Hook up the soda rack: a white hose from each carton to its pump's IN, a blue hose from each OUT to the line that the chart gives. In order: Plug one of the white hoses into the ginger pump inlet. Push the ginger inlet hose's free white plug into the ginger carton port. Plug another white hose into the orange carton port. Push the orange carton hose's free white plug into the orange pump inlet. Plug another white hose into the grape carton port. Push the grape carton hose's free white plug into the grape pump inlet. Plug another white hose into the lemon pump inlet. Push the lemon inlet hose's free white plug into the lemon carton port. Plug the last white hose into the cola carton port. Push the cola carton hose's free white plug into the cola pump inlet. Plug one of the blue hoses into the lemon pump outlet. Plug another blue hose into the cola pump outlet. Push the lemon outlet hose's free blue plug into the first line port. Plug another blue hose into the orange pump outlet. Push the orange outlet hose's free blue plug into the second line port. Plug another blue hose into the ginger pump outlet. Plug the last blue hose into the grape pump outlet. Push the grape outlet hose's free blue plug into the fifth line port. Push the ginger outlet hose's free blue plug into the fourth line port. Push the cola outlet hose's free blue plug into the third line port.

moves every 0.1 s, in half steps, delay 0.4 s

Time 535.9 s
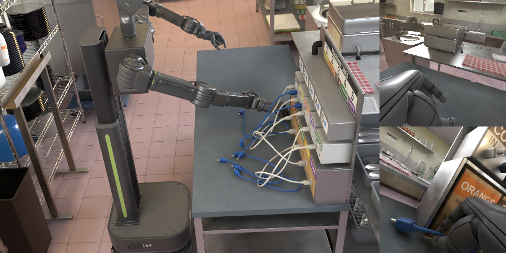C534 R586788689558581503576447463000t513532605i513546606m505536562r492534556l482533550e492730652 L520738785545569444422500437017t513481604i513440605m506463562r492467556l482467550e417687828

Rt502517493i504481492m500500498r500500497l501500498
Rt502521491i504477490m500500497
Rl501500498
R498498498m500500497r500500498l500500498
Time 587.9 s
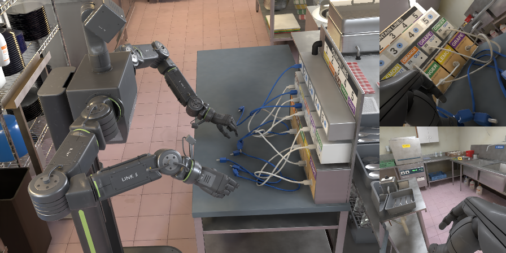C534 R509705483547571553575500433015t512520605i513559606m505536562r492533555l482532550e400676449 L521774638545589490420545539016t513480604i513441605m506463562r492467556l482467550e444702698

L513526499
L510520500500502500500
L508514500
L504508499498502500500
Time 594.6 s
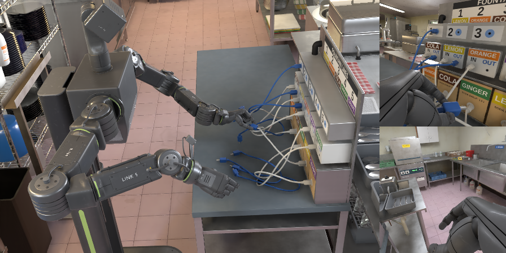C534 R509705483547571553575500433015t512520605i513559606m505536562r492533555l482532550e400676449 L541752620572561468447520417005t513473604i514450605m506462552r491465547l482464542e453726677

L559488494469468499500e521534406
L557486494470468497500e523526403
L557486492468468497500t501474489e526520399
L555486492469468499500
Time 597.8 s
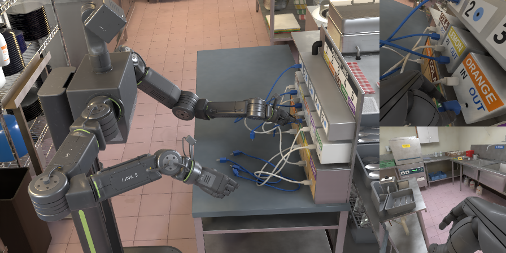C534 R509705483547571553575500433015t512520605i513559606m505536562r492533555l482532550e400676449 L582747615585548478494469405004t516473604i513450606m506462552r491464547l482464542e475729631

hold
hold
L500500502
L502502502
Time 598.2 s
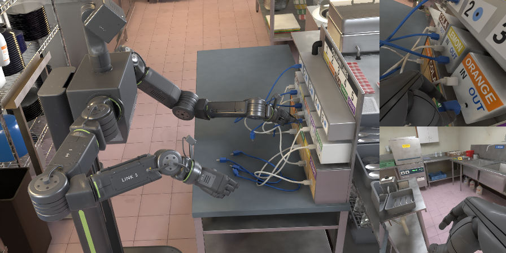C534 R509705483547571553575500433015t512520605i513559606m505536562r492533555l482532550e400676449 L582747615585548478493469405004t516473604i513450606m506462552r491464547l482464542e475729631

L503502503
L505502503
L505502505
L505502505
L505500503
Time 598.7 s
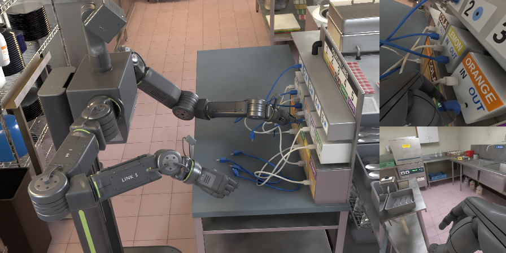C534 R509705483547571553575500433015t512520605i513559606m505536562r492533555l482532550e400676449 L583747615585548478493469405004t516473604i513450606m506462552r491464547l482464542e475729631

L505500503
L505500503
L505500503
L506500501
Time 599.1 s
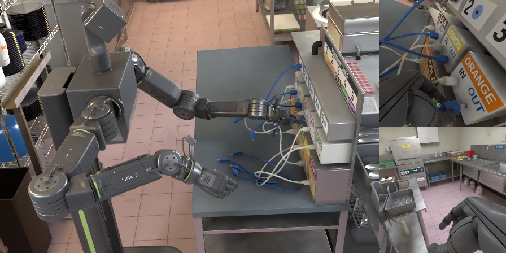C534 R509705483547571553575500433015t512520605i513559606m505536562r492533555l482532550e400676449 L584748616585548478493469405004t516473604i513450606m506462552r491464547l482464542e476728631

hold
L498500502
hold
hold
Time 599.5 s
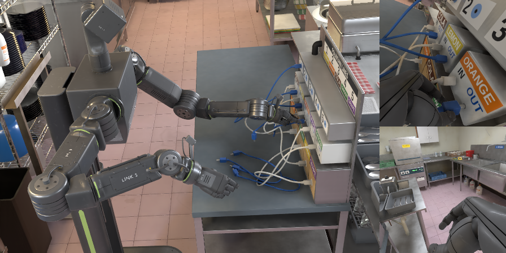C534 R509705483547571553575500433015t512520605i513559606m505536562r492533555l482532550e400676449 L585748616585548478493469405004t515472604i513449606m506462552r491464547l482464542e476728630

hold
hold
hold
hold
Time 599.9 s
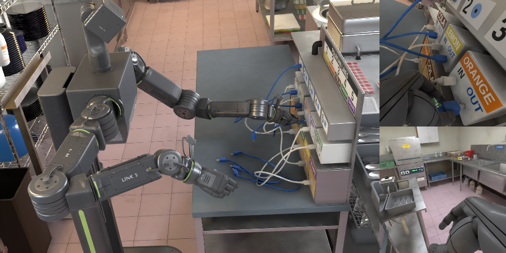C534 R509705483547571553575500433015t512520605i513559606m505536562r492533555l482532550e400676449 L585748616585548478493469405004t514472604i513449606m506462552r491464547l482464542e476727630

hold
hold
hold
hold
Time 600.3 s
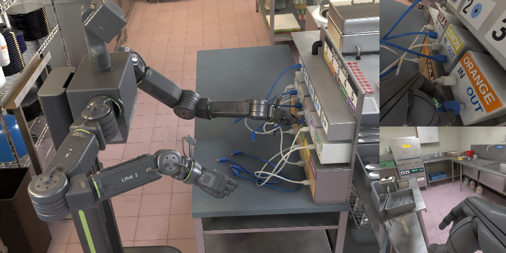C534 R509705483547571553575500433015t512520605i513559606m505536562r492533555l482532550e400676449 L585748616585548478493469405004t515472604i513449606m506462552r491464547l482464542e476728630

hold
hold
hold
hold
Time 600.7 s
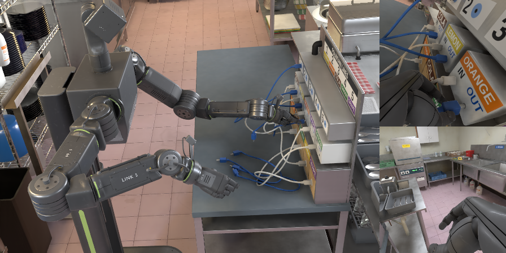C534 R509705483547571553575500433015t512520605i513559606m505536562r492533555l482532550e400676449 L585748616585548478493469405004t515472604i513449606m506462552r491464547l482464542e476728630

hold
hold
hold
hold
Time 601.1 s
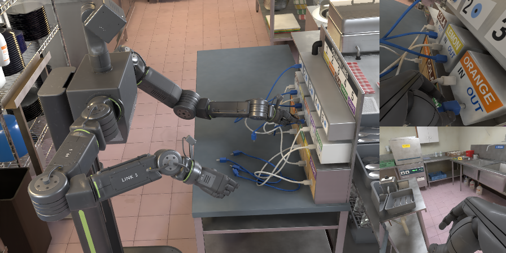C534 R509705483547571553575500433015t512520605i513559606m505536562r492533555l482532550e400676449 L585748616585548478493469405004t515472604i513449606m506462552r491464547l482464542e476728630

hold
hold
hold
hold
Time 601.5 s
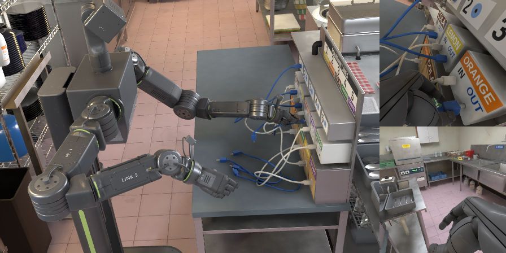C534 R509705483547571553575500433015t512520605i513559606m505536562r492533555l482532550e400676449 L585748616585548478493469405004t515472604i513449606m506462552r491464547l482464542e476728630

hold
L500498502501502504500
L500496502500502508500
L502494502500504510500
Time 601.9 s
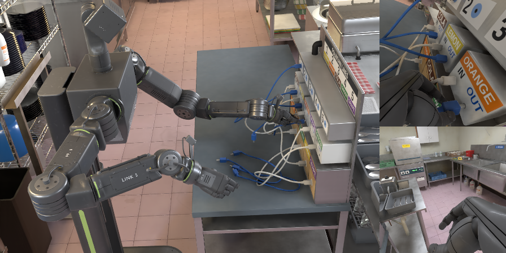C534 R509705483547571553575500433015t512520605i513559606m505536562r492533555l482532550e400676449 L585748616585548478493469405004t515472604i513449606m506462552r491464547l482464542e476728630

L502492502499504512500
L503492503499504512500
L503492503499504512500
L502492500501504513500
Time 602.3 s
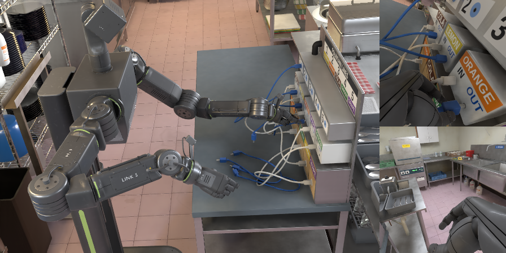C534 R509705483547571553575500433015t512520605i513559606m505536562r492533555l482532550e400676449 L585748616583551478494469405004t514472604i513449606m506462552r491464547l482464542e477727630

L502494500501504513500
L502494500
hold
hold
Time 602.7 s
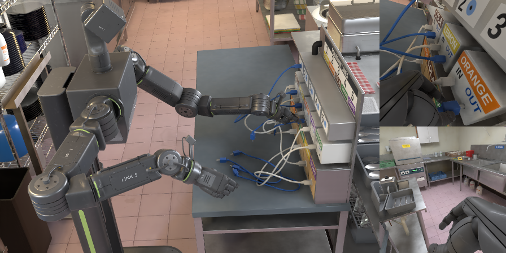C534 R509705483547571553575500433015t512520605i513559606m505536562r492533555l482532550e400676449 L585747616580556476494468405004t514472604i513449606m506462552r491464547l482464542e478725630

hold
hold
hold
hold
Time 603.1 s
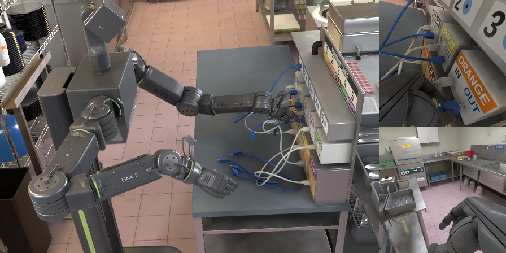C534 R509705483547571553575500433015t512520605i513559606m505536562r492533555l482532550e400676449 L585747616577559475494469405004t514472604i513449606m506462552r491464547l482464542e480724630

hold
hold
hold
hold
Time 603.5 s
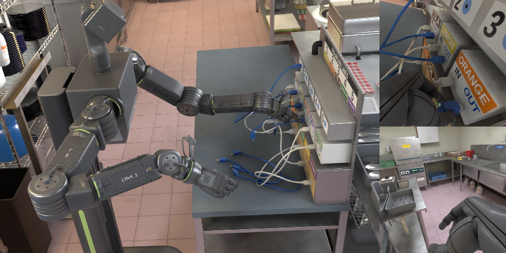C534 R509705483547571553575500433015t512520605i513559606m505536562r492533555l482532550e400676449 L585747616577559475494469405004t514472604i513449606m506462552r491464547l482464542e480724630

hold
hold
hold
hold
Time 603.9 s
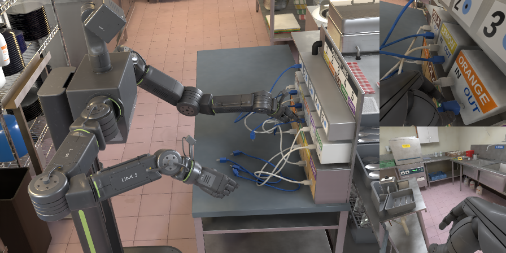C534 R509705483547571553575500433015t512520605i513559606m505536562r492533555l482532550e400676449 L585747616577560475494469405004t514472604i513449606m506462552r491464547l482464542e480724630

L504500499
L506500499
L509500498
hold
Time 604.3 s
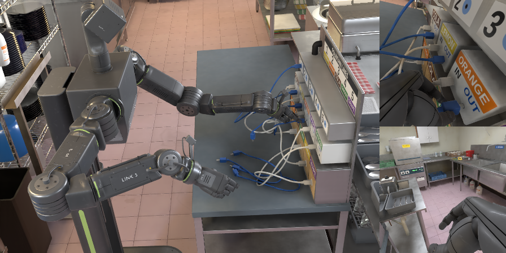C534 R509705483547571553575500433015t512520605i513559606m505536562r492533555l482532550e400676449 L585747616577559475494469405004t514472604i513449606m506462552r491464547l482464542e480724630

L506498499
hold
hold
hold
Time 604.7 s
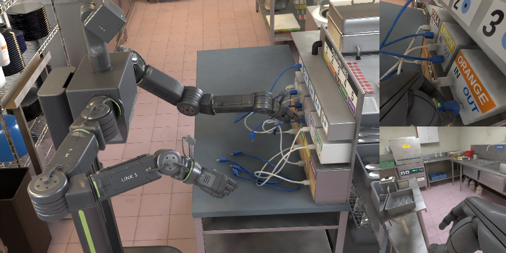C534 R509705483547571553575500433015t512520605i513559606m505536562r492533555l482532550e400676449 L586747616577560476494469405004t514472604i513449606m506462552r491464547l482464542e480723629

hold
hold
hold
L506500499
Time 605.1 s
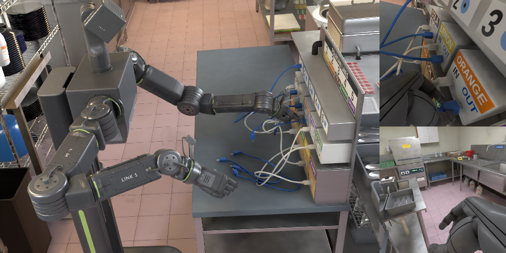C534 R509705483547571553575500433015t512520605i513559606m505536562r492533555l482532550e400676449 L586747616577560476494469405004t514472604i513449606m506462552r491464547l482464542e480723629

L509500498
L511500498
L513500497
hold
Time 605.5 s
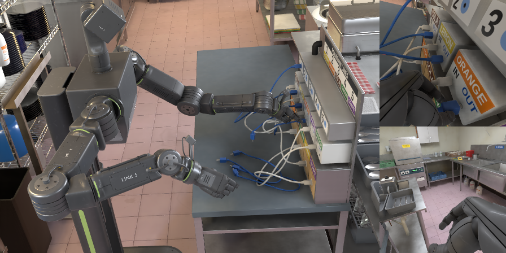C534 R509705483547571553575500433015t512520605i513559606m505536562r492533555l482532550e400676449 L586747616577560476494469405004t514472604i513449606m506462552r491464547l482464542e480723629

hold
hold
hold
hold
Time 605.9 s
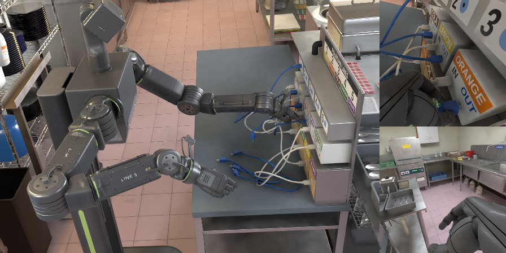C534 R509705483547571553575500434015t512520605i513559606m505536562r492533555l482532550e400676449 L586747616576560476494469405004t513472604i513449606m506462552r491464547l482464542e481722628

hold
L513500497
L515498497
L517498496
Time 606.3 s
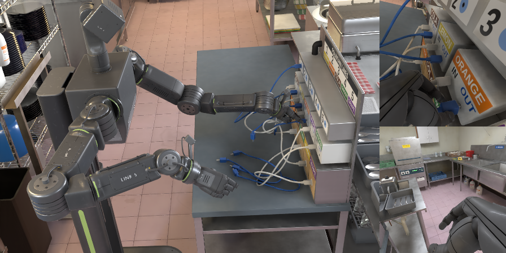C534 R509705483547571553575500434015t512520605i513559606m505536562r492533555l482532550e400676449 L586747616576560476494469405004t513472604i513449606m506462552r491464547l482464542e481721628

L517498496
hold
hold
hold
